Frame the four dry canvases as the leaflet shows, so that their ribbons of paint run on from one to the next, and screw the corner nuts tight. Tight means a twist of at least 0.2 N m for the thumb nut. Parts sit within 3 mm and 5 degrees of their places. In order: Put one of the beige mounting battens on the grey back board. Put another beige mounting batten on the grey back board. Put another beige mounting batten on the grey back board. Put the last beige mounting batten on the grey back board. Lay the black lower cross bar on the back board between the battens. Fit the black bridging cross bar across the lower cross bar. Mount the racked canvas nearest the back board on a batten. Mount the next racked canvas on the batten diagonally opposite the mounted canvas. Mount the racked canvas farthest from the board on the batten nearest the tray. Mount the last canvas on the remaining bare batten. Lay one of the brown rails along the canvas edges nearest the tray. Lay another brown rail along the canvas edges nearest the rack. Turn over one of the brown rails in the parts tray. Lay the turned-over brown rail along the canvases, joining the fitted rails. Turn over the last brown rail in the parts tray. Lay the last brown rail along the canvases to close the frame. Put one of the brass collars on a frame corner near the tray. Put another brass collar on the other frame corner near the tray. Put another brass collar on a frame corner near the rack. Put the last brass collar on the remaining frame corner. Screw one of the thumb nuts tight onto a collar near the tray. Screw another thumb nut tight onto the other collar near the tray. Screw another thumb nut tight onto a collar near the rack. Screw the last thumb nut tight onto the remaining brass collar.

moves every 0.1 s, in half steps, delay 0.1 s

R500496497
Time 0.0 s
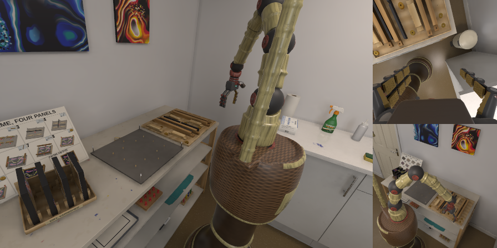C527 R588607553500600499573500568132e590461481

B503498504
B509494515
B519487531
B528482545
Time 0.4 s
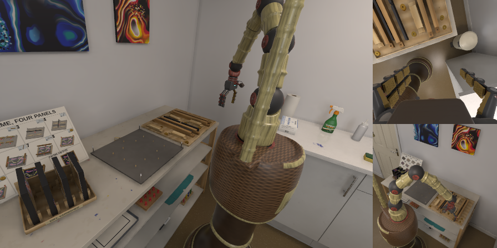C527 R585607554500600499572501570132e589461483

B534478555
B538476560
B538476561
B536478557
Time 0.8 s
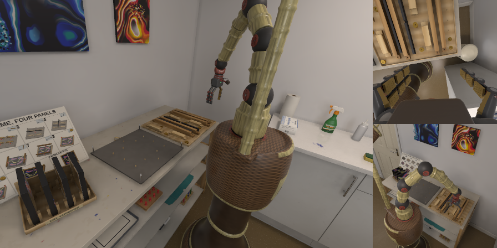C527 R561607568500600499560501580132e577461497

B530481548
B521486534
B511492518
hold
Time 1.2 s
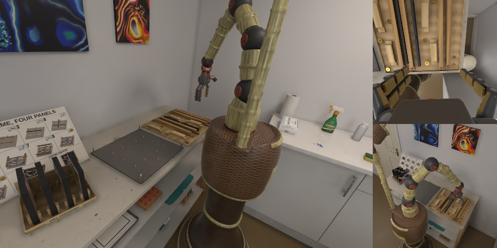C527 R541607575501600499550500586132e565461506

hold
hold
hold
hold
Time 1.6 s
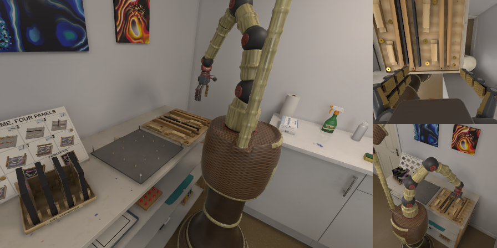C527 R541607574500600499550500587132e564461507

hold
hold
hold
R502498496
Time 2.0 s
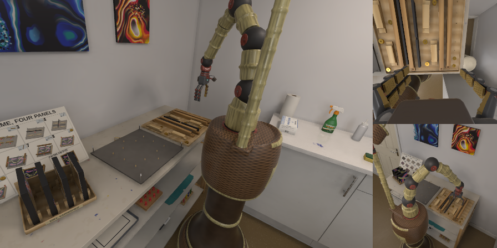C527 R541607575500600499550501587132e564461508

R501506497e496514505
R499522498e496528505
R501538497e496544505
R501550497e495552508
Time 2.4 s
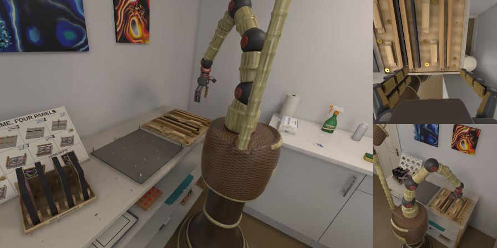C527 R541610575500600499550501587132e563463508

R502554496e495554510
R501546497e495550508
R501542497e496548505
R501540497e497548502
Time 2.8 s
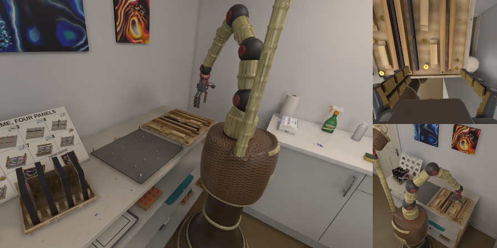C527 R541622575500600499550501587132e563475509

R501542494e498550504
R501540497e498548504
R501540497e498546504
R501540497e496546505
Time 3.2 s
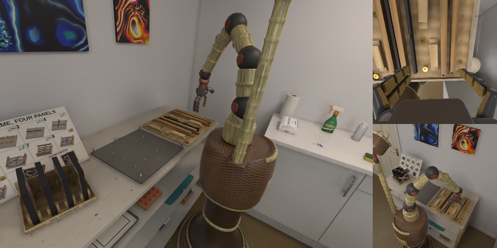C527 R541631575500600499550501587132e563484509

R501536497e498544504
R501524497e501538497
hold
hold
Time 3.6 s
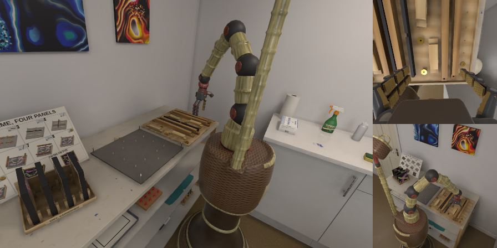C527 R541637575500600499550501587132e563490508

hold
hold
hold
R499498496500498500480
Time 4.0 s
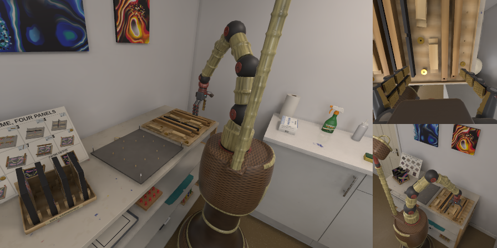C527 R541637575500600499550501587132e563491508

R494500487500492500500
R486500475500482500500
R475502461500470500500
R466502451500460500500
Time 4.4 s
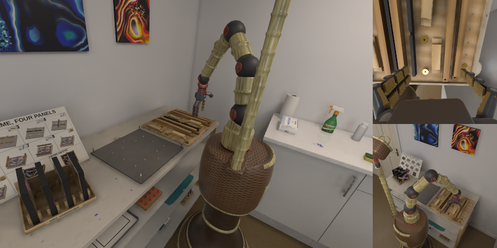C527 R538637571501600499540501592129e562490506

R456506436500450500500
R448506427501440502500
R444508417501434502500
R442508414500430500500
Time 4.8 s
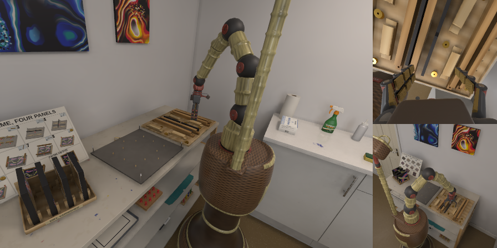C527 R530639560501600500507500600112e559489501

R439510413498428501500
R436510413498426501500
R438510412498426501500
R439508413498428501500
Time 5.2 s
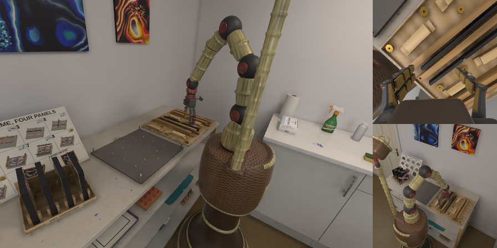C527 R516642541501600500452500588112e553487492

R444508417497434502500
R448506427498440504500
R460510442499448503500
R472514456498458501500
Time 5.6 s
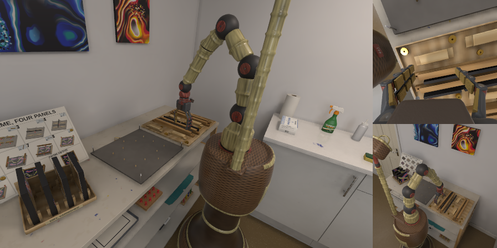C527 R505644526501600501420500560112e548487486

R483526473498476501500
R490532488
R498524494
R502508499
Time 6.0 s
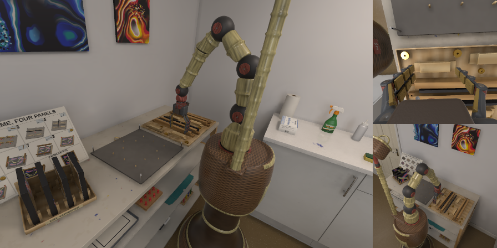C527 R503649523501600500414501551112e544490487

hold
hold
hold
hold
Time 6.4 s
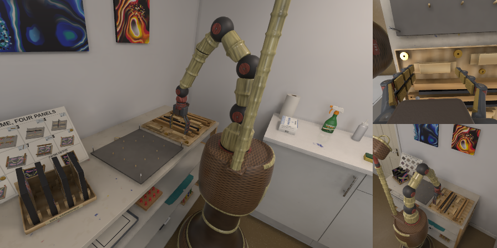C527 R503649523500600500414500551112e543490488

hold
R503496501
hold
hold
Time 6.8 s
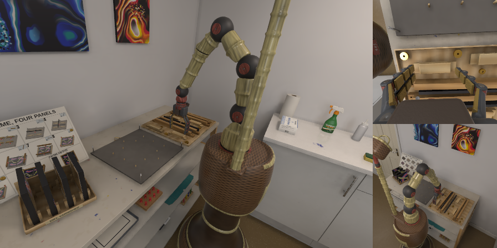C527 R503649523500600500414500551112e543490488

hold
R504516502498500501500
R505536504
R505544504
R501532504
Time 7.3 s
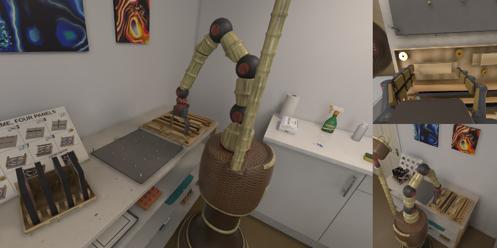C527 R503654523500600499414501551112e540494491

R503516501
R503504498
hold
R502496499500500500478
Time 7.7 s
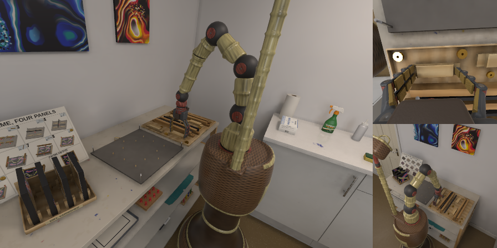C527 R503658524500600499414501551112e539495492

hold
hold
hold
hold
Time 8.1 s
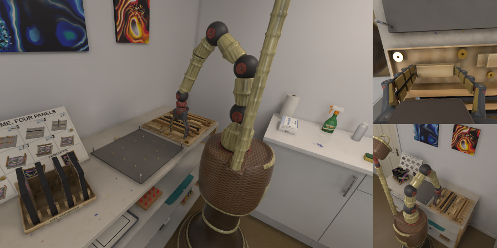C527 R503658524500600499414501551108e539495493

hold
hold
hold
hold
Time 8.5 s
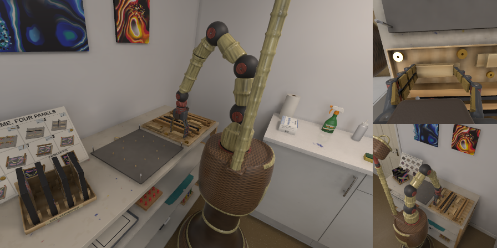C527 R503658524500600499414501551102e539495492

hold
R502472499
R501446497
R496424491500504500500
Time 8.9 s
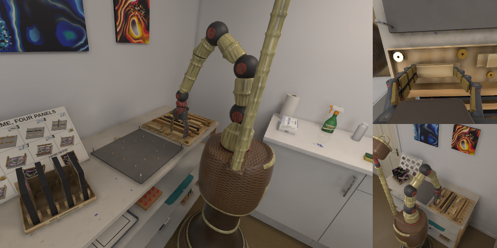C527 R503655524500600499414501551101e542492490

R492424481498512501500
R482444469498528501500
R474470457500546500500
R466490441500560500500
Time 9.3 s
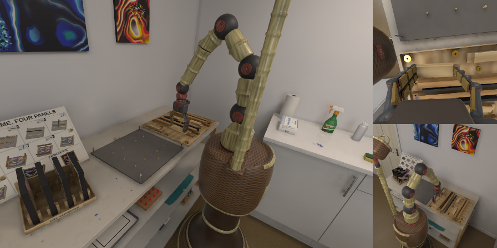C527 R501643520499600499419500559101e547487483

R461496432498568501500
R460498424498570501500
R462498422498572501500
R460496421498572501500
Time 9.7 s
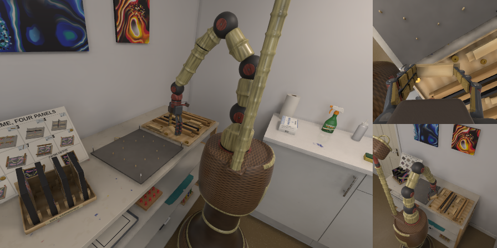C527 R494642508500600500453500588101e544486477

R460498424497572502500
R458498425497572502500
R459498426497572502500
R461496430498568501500
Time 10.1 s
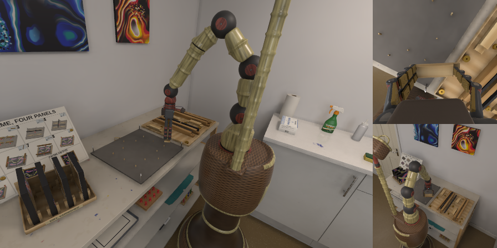C527 R484642490500600501508499600101e539487469

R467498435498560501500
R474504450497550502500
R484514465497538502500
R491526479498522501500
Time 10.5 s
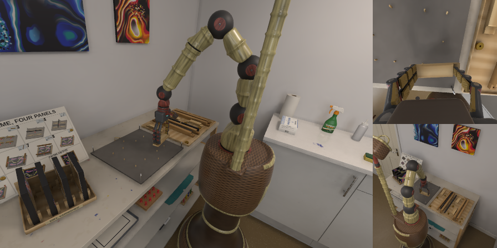C527 R478643479500600501542499591101e537487465

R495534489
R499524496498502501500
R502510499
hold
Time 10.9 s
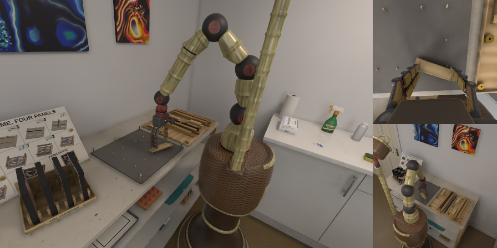C527 R476649476500600500552500586090e531491465

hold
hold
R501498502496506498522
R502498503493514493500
